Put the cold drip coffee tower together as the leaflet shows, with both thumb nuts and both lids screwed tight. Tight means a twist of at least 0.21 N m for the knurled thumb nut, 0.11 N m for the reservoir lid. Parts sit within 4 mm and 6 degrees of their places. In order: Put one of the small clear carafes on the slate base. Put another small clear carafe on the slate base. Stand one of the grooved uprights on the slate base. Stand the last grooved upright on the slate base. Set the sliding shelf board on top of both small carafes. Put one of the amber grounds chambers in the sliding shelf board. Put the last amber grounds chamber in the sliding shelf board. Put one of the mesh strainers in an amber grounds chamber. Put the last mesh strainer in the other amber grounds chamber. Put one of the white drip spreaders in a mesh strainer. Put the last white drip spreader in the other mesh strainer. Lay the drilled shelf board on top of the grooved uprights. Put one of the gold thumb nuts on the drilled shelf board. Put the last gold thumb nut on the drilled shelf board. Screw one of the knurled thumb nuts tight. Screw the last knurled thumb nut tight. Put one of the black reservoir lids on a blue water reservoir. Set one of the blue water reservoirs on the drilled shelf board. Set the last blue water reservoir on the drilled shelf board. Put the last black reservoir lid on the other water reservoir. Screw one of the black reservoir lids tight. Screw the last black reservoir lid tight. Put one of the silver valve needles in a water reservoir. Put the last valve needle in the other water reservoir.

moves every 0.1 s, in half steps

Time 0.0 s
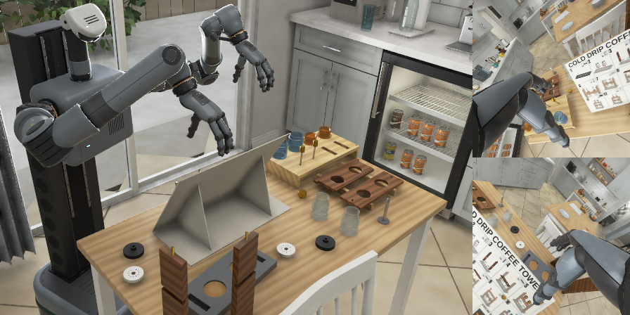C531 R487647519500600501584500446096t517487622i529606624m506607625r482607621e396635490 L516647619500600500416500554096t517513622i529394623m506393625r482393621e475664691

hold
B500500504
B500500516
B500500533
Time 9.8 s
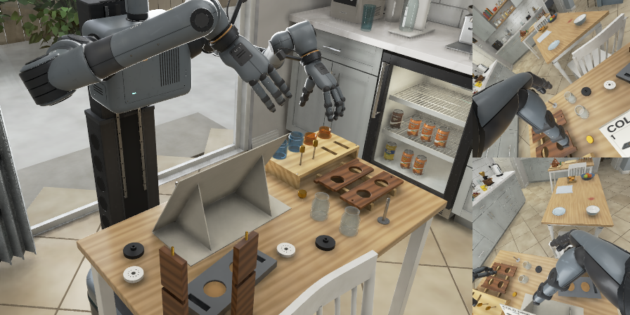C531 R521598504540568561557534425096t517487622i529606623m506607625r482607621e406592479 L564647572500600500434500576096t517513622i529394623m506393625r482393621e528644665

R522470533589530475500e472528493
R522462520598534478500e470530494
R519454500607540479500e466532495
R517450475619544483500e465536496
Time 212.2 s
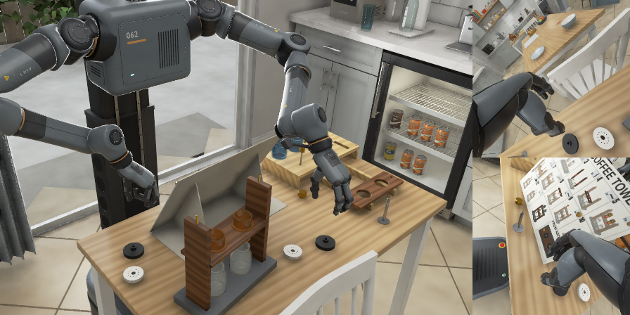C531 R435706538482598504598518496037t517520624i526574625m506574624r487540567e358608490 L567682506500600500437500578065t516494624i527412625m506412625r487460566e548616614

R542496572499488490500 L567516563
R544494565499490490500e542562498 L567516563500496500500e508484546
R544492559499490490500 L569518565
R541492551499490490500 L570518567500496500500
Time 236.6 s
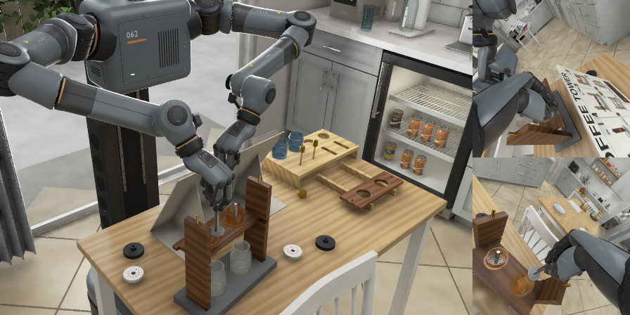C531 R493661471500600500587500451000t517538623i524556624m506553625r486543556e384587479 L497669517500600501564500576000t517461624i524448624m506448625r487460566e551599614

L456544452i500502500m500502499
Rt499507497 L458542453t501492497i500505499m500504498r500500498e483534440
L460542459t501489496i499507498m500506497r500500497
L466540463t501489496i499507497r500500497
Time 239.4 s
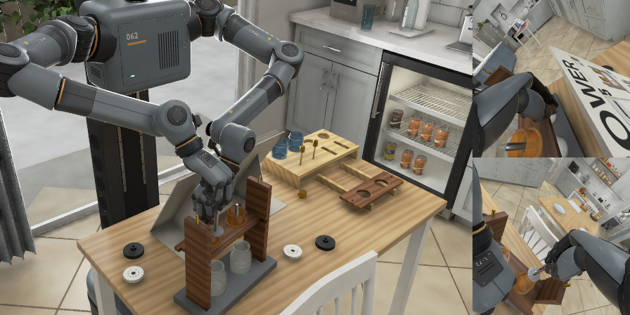C531 R493661471500600500587500451000t517540622i524555624m506550624r486543556e384588479 L486692498500600500565500576000t516456622i524450624m506452623r486457557e541617591

L510500492
L510500492
L509500495
L509500495
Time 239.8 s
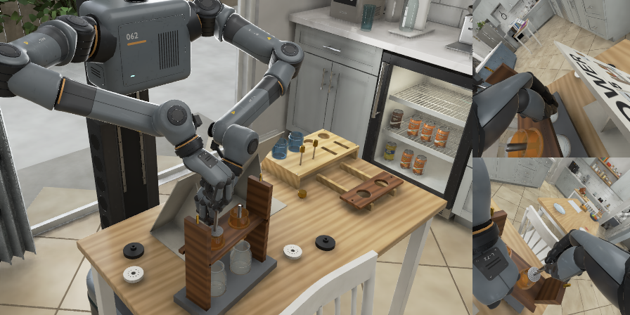C531 R493661471500600500587500451000t517540622i524555624m506550624r486543556e384588479 L488692496500600500565500576000t516456622i524450624m506452623r486457557e541616590

L508498493
L506498494
L503498497
hold
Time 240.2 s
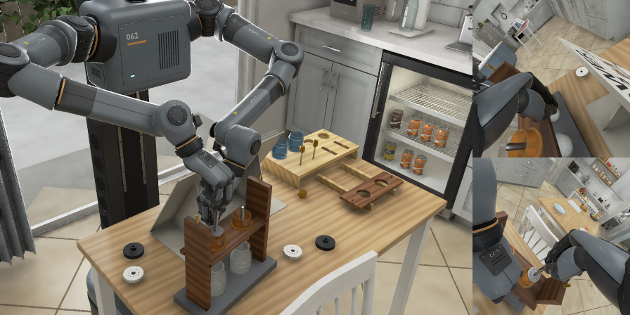C531 R493661471500600500587500451000t517540622i524555624m506550624r486543556e384588479 L489692495500600500564500576000t516456622i524450624m506452623r486457557e540616590

L502500499
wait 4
L502500499
hold
L502500499
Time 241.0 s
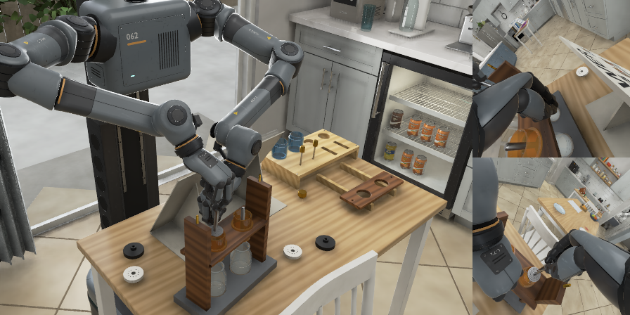C531 R493661471500600500587500451000t517540622i524555624m506550624r486543556e384588479 L490692495500600500564500576000t516456622i524450624m506453623r486457557e540616590

L502502499
hold
Rt500501500 L502500499
Rt500502500
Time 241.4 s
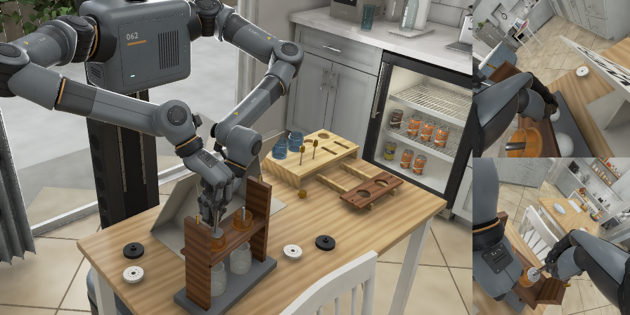C531 R493661471500600500587500451000t517542622i524554624m506550623r486543556e384588479 L490692495500600500564500576000t516455622i524450624m506453623r486457557e540616590

Rt500503499
Ri500498500
hold
hold
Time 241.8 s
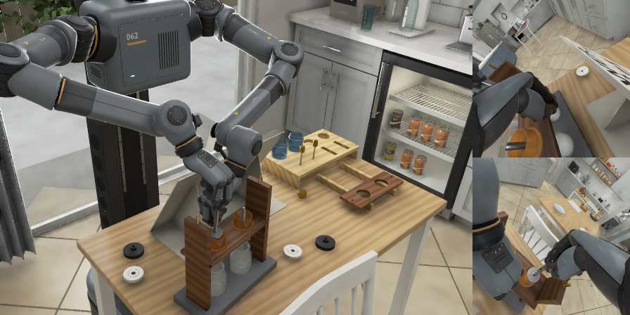C531 R493661471500600500587500451000t517543622i524554624m506550623r486543556e384588479 L490692495500600500564500576000t516455622i524450624m506453623r486457557e540616590

Ri500497499m500498499 L502500499
L503500497
hold
hold
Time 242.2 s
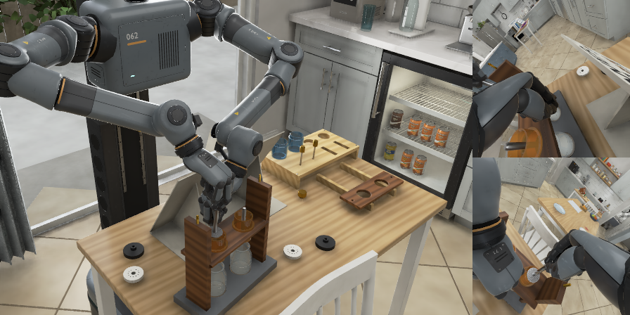C531 R493661471500600500587500451000t517542622i524553624m506549623r486543556e384588479 L490692494500600500564500576000t516455622i524450624m506453623r486457557e540616589

hold
L497498503
L491494510
L486488515e506490506
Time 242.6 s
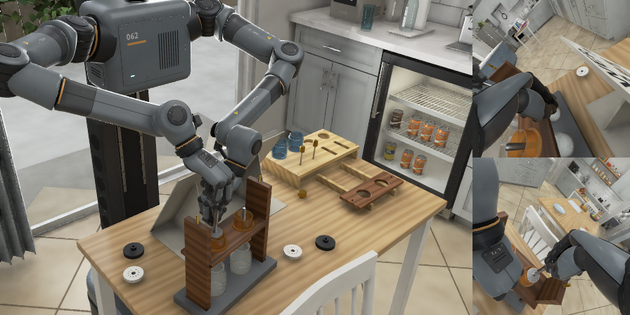C531 R493661471500600500587500451000t517542622i524553624m506549623r486543556e384588479 L490692495500600500564500576000t516455622i524450624m506453623r486457557e541616590

L486482522
L494470525
L504458528
L513448531
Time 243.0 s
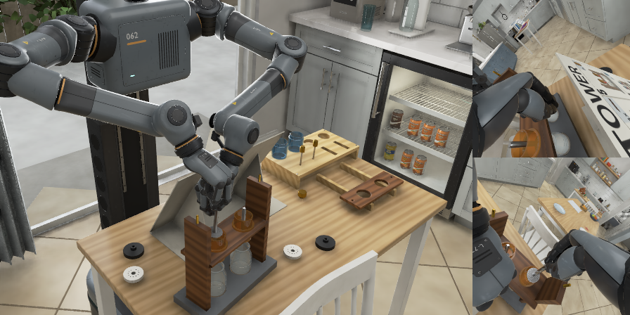C531 R493661471500600500587500451000t517542622i524553624m506549623r486543556e384587479 L488686500500600500564500577000t516455622i524450624m506453623r486457557e544612594

L520444538
L529444545
L537446551
L543448555
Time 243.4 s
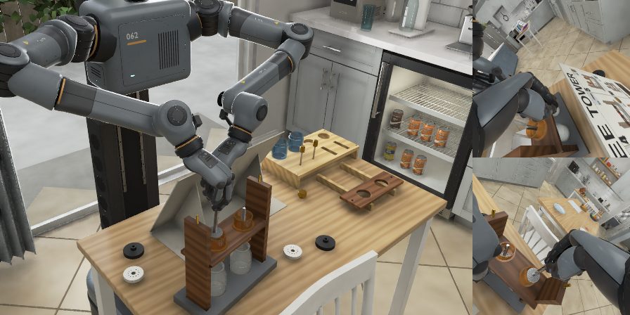C531 R493661471500600500587500451000t517542622i524553624m506549623r486543556e384587479 L494674509500600500564500577000t516455622i524450624m506453623r486457557e549604605

L546450554e517450562
L550452550
L553454547
L562460538
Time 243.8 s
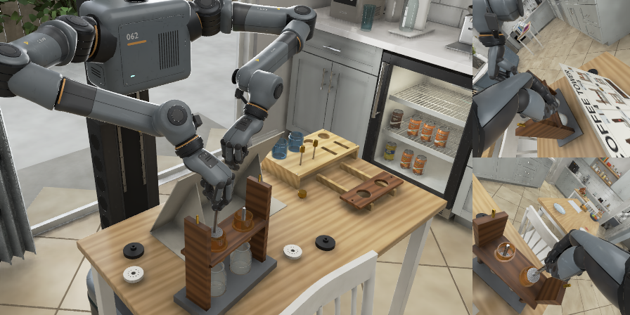C531 R493661471500600500587500451000t517542622i524553624m506549623r486543556e384588479 L505663520500600499564500577000t516455622i524450624m506453623r486457557e552594619

L575468527
L582480511
L584492498
L582504486
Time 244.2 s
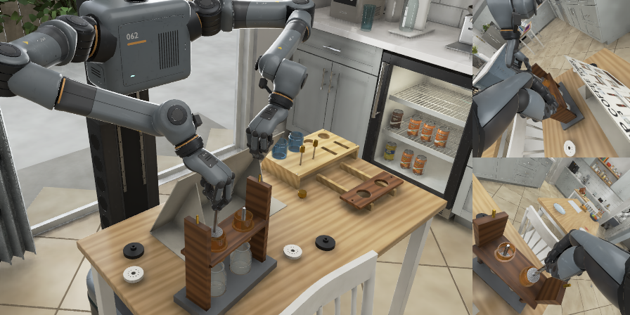C531 R493661471500600500587500451000t517542622i524553624m506549623r486543556e384588479 L522658524500600500564500576000t516455622i524450624m506453623r486457557e552591626

L579516478502498499500e500508483
L575530478502496499500
L570542482500494500500
L562558484500494500500
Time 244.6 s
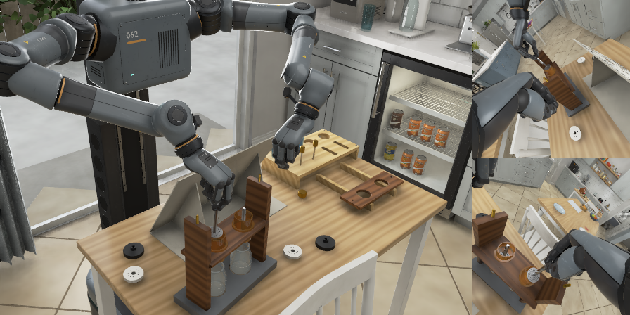C531 R493661471500600500587500451000t517542622i524553624m506549623r486543556e384587479 L538665519499600501562500578000t516455622i524450624m506453623r486457557e552595622

L552566484499492498500
L542572485499492498500
L532574489499492498500e496532476
L522582490499494498500
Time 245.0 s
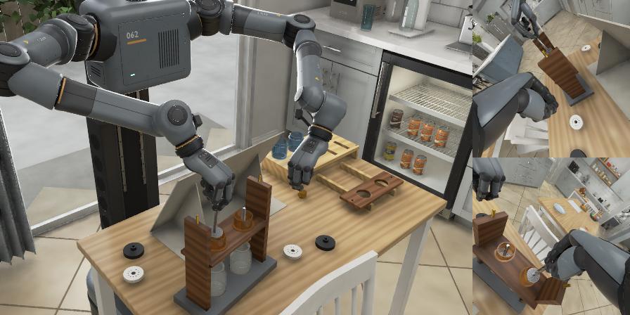C531 R493661471500600500587500451000t517542622i524553624m506549623r486543556e384587479 L547680516499600501558500581000t516455622i524450624m506453623r486457557e551603617

L514582491499496498500
L507584491
L503582490
L497574491e484536472
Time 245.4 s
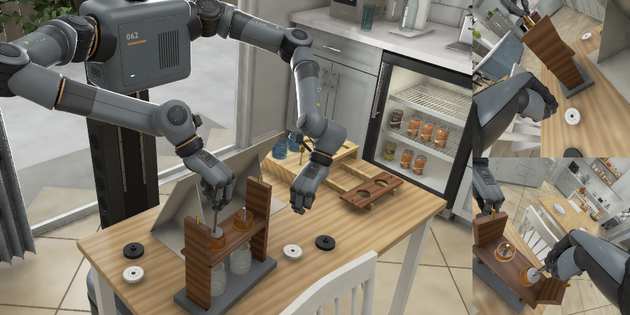C531 R493661471500600500587500451000t517542622i524553624m506549623r486543556e384587479 L549698514500600501557500582000t516455622i524450624m506453623r486457557e548613611

L495564491499498498500
L495558493
L494554496
L496546495
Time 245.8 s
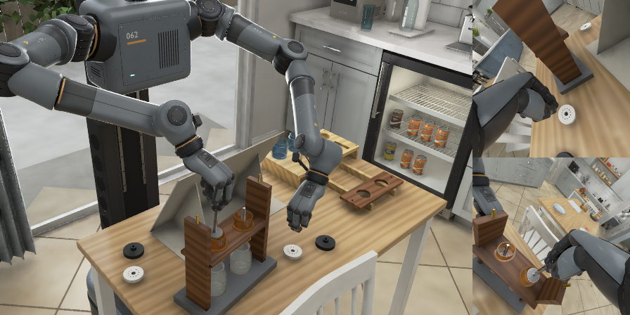C531 R493661471500600500587500451000t517542622i524553624m506549623r486543556e384587479 L548711513500600501556499583000t516455622i524450624m506453623r486457557e545620606

L496538495
L497532497
L497526497
L499518498
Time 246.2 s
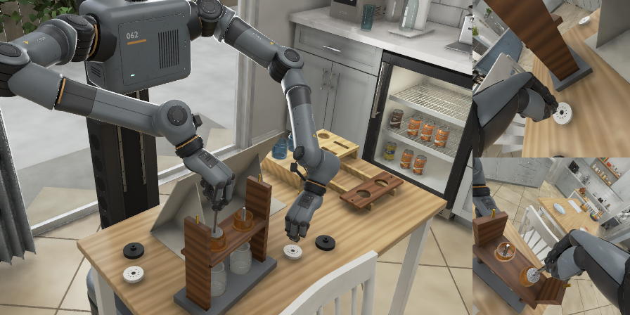C531 R493661471500600500587500451000t517542622i524553624m506549623r486543556e384587479 L548719512500600501556499583000t516455622i524450624m506453623r486457557e542625603

L499512498
L500506500
hold
hold
hold
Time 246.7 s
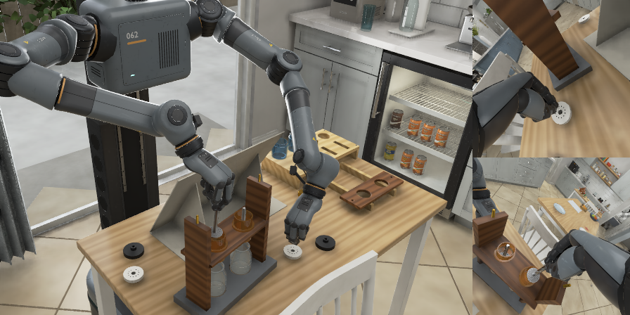C531 R493661471500600500587500451000t517542622i524553624m506549623r486543556e384587479 L548720511500600501556499583000t516455622i524450624m506453623r486457557e541626602

R499500503497500497500
R498500505493500492500
R496502506492500490500
R494502508494500489500
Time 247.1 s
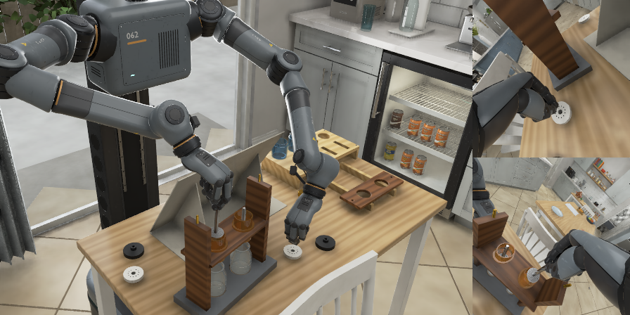C531 R493661472504600496587494451000t517542622i524553624m506549623r486543556e382589479 L548720512500600501556499583000t516455622i524450624m506453623r486457557e541626602

R498504505
R499508503
R501510502
R500510500
